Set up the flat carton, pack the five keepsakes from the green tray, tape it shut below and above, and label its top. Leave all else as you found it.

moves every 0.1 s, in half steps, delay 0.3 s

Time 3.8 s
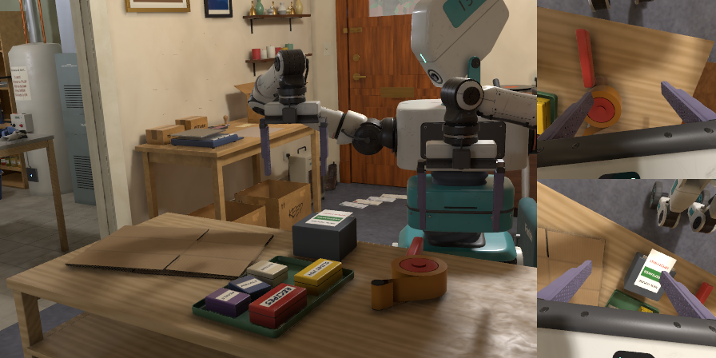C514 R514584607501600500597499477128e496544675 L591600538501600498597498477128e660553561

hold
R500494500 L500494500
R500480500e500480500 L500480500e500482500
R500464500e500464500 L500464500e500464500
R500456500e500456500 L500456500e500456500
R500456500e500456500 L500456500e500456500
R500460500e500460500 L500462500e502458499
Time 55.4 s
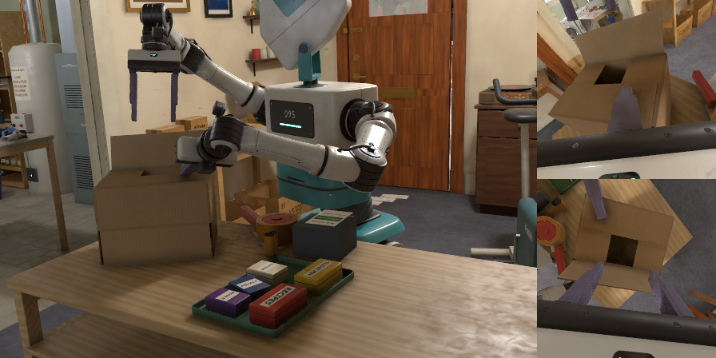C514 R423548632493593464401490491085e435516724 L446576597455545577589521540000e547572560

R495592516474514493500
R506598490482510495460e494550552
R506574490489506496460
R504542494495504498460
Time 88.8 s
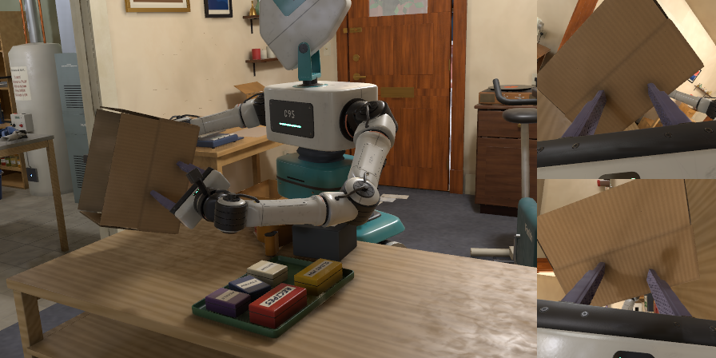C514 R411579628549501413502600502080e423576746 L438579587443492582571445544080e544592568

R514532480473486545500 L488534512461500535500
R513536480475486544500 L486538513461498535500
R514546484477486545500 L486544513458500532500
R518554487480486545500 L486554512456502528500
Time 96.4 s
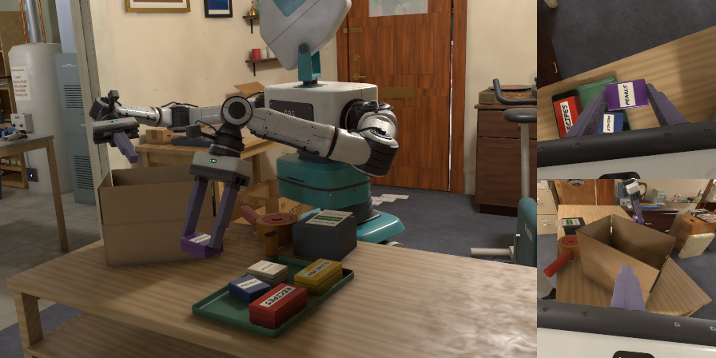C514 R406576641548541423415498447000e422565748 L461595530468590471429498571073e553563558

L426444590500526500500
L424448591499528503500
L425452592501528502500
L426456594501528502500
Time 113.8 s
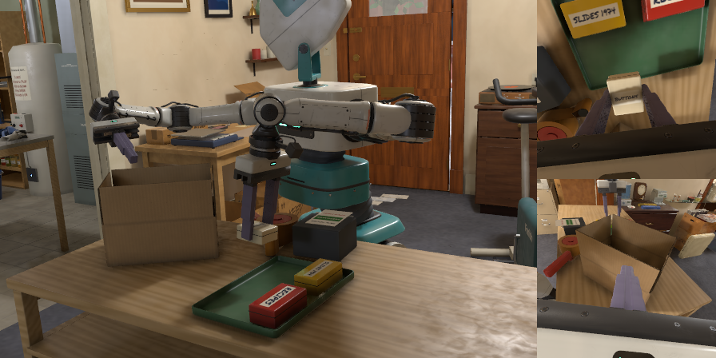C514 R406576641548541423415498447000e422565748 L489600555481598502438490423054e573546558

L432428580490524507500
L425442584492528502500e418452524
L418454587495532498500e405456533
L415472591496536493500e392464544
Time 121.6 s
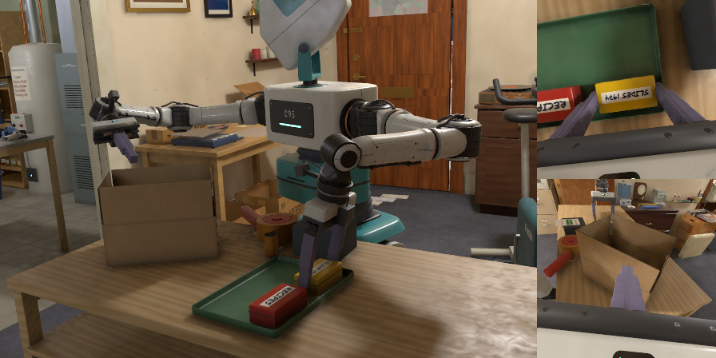C514 R406576641548541423415498447000e422565748 L519622537484598513557498582103e599560563

L495434503
L470412521505492502500
L446406540511484504500e460480486
L427410551513480503500e449474483
L416414561515476504500e440474483
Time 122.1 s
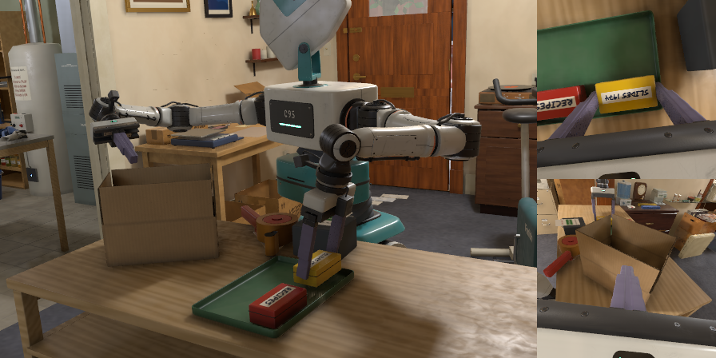C514 R406576641548541423415498447000e422565748 L518612538483598514556498583103e597558562

L410420566515476504500e435470485
L407424565513478503500e429472488
L402432568510478502500e418468491
L399440572507476501500
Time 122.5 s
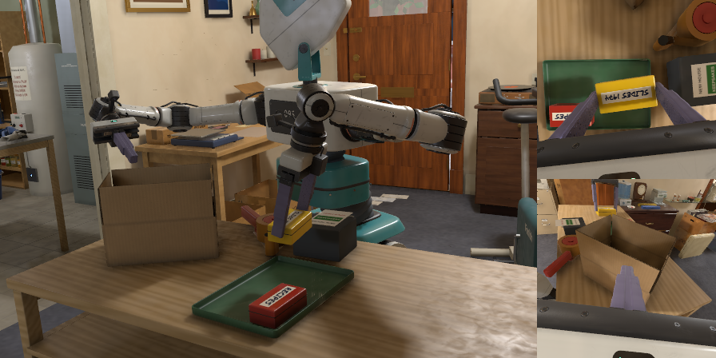C514 R406576641548541423415498447000e422565748 L504594548479596520544491590103e588554559

L397446573504478500500
L398452570504480498500
L397462566501480497500
L394468565496480497500
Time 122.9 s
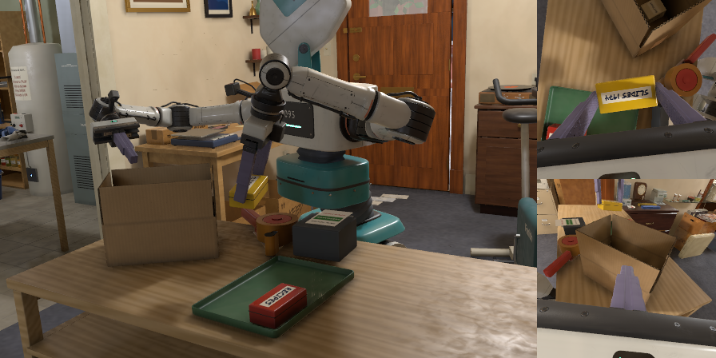C514 R406576641548541423415498447000e422565748 L483579564475594523527484595103e569546558

L390478567494480496500e398454546
L389484568492482497500e395458558
L389492565489484496500
L390500563487484495500
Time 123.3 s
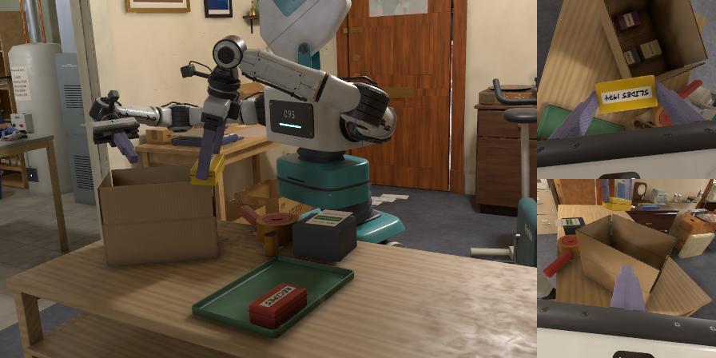C514 R406576641548541423415498447000e422565748 L460570579475595519511483598103e546538563

L391514560485486496500
L401534553485488496500
L435574532488494499500
L470606512494498501500
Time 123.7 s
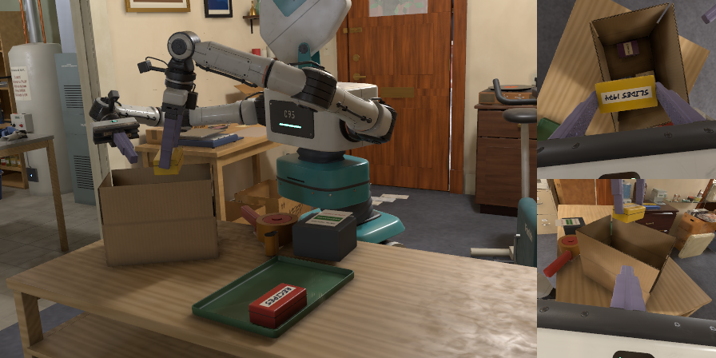C514 R406576641548541423415498447000e422565748 L435568595477597509498490599103e521530580

L493620499
L500618496
L501608497
L502596499
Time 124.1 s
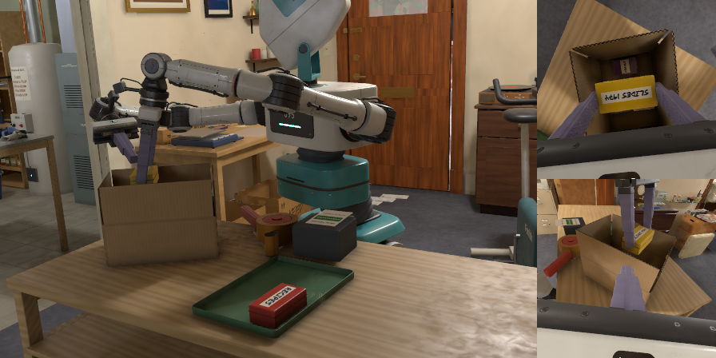C514 R406576641548541423415498447000e422565748 L420587603479598500491499600103e507538590

L502584499
L502574499
L502554499
L500534500
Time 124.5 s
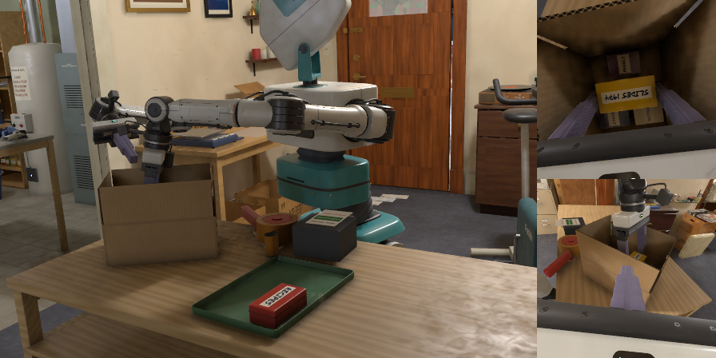C514 R406576641548541423415498447000e422565748 L420610603479598500492498600103e508548586

L500514500
hold
hold
hold
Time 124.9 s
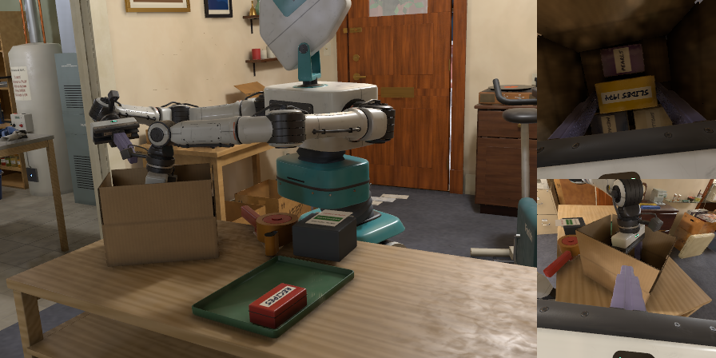C514 R406576641548541423415498447000e422565748 L420620603479598500492498600103e508552585

L500500500500500500514
L500500500500500500511
hold
hold
L500484500
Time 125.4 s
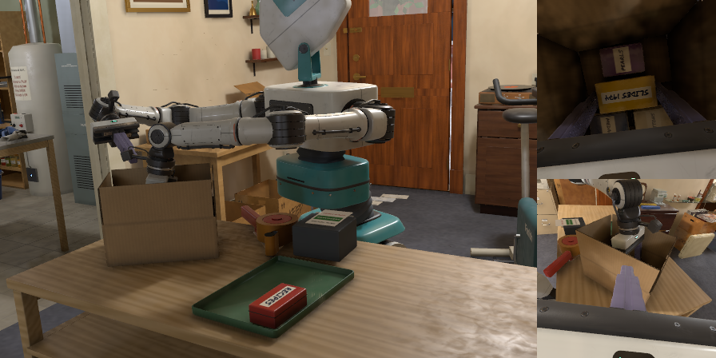C514 R406576641548541423415498447000e422565748 L420621603479598500492498600116e508553585

L500456500
L500426500
L500404500
L500390500
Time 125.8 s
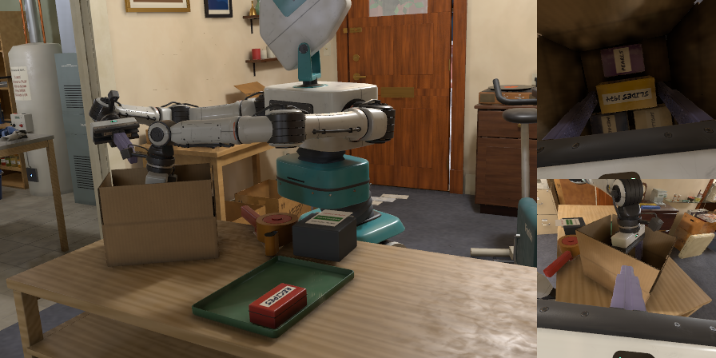C514 R406576641548541423415498447000e422565748 L420618603479598500492498600114e508552585

L500382500
L502380499
L502380499
L514402480502502499510
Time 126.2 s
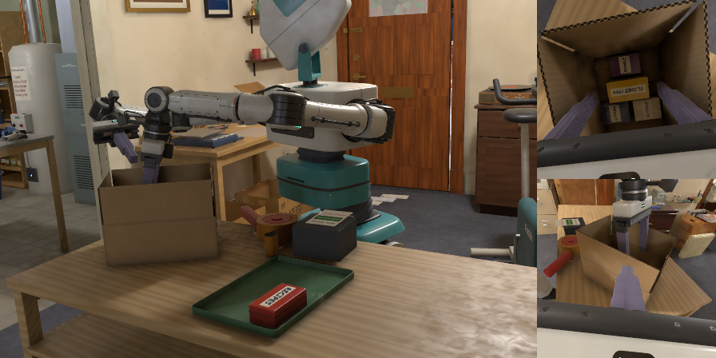C514 R406576641548541423415498447000e422565748 L420592603479598500492498600114e508539589

L539438443504508500500
L560474413510514502500
L572500402510516502500
L574516401509516500500
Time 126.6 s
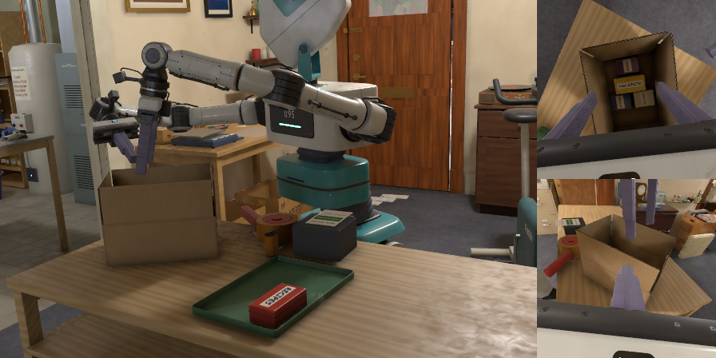C514 R406576642548541422415498447000e422565748 L424571597479598502495497600114e510530591

L572524402506516499500
L573530404505518497500e562520449
L574536406503518496500
L572540407501518497500
